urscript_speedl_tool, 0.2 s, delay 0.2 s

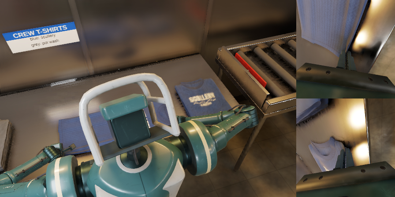R 107 1079 780, -12 87 47, 22 49 -85, 4. L -496 1081 622, -12 87 47, 22 49 -84, 4. Base. Camera 1925, -3 72 69, 100 4 0

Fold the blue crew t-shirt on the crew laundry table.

speedl(in_tool([-0.001, -0.003, -0.004, 0.00, 0.00, 0.00]), a=5) # right
rq_move(213) # right
speedl(in_tool([0.000, -0.002, -0.006, 0.00, 0.00, 0.00]), a=5) # left
rq_move(213) # left
set_base([0.000, 0.000, 0.00])
